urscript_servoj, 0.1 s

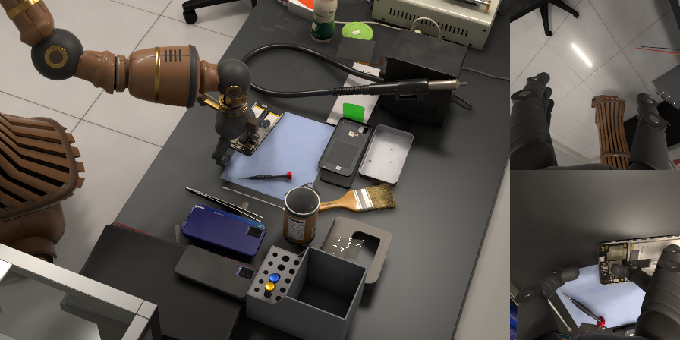R joints 15 38 62 -141 82 126, 499 -567 7, 3 3 -100, 80 59 5, 43, tips 0 -31 129, 23 99 132, 0 30 131, -23 100 131. L joints 49 0 57 0 -106 90, 699 237 192, 0 0 -100, 0 -100 0, 126, tips 0 76 145, 23 -74 147, 0 -74 147, -23 -74 147. Torso joints 808. Camera 52 -1708 1438, 25 58 -77, 93 -37 2
servoj([0.2688, 0.6657, 1.0807, -2.4580, 1.4234, 2.2010]) # right
rq_move(168) # right
set_thumb([0.000, -0.031, 0.129]) # right
set_index([0.023, 0.099, 0.132]) # right
set_middle([0.000, 0.030, 0.131]) # right
set_ring([-0.023, 0.100, 0.131]) # right
servoj([0.8587, -0.0002, 0.9964, -0.0006, -1.8552, 1.5704]) # left
rq_move(0) # left
set_thumb([0.000, 0.076, 0.145]) # left
set_index([0.023, -0.074, 0.147]) # left
set_middle([0.000, -0.074, 0.147]) # left
set_ring([-0.023, -0.074, 0.147]) # left
set_torso([0.808])

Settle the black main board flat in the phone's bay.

servoj([0.2713, 0.6635, 1.0751, -2.4605, 1.4202, 2.1983]) # right
set_thumb([0.000, -0.032, 0.129]) # right
set_index([0.023, 0.102, 0.129]) # right
set_ring([-0.023, 0.103, 0.129]) # right
servoj([0.8591, -0.0004, 0.9952, -0.0007, -1.8547, 1.5705]) # left
